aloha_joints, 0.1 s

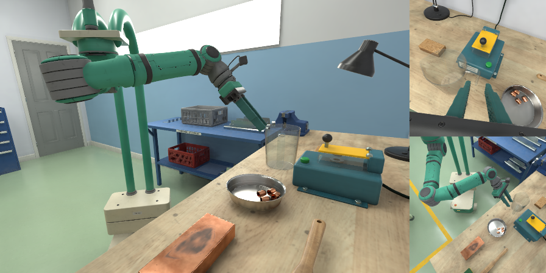R joints -3 87 -83 116 -123 76 59, 432 572 169, 31 57 -76, 88 -48 0, 34. Camera 1049 304 302, -96 13 -24, 14 99 -3
[-0.049, 1.522, -1.442, 2.017, -2.152, 1.323, 1.029, 0.27]

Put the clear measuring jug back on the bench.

[-0.029, 1.561, -1.392, 2.063, -2.090, 1.366, 1.042, 0.27]
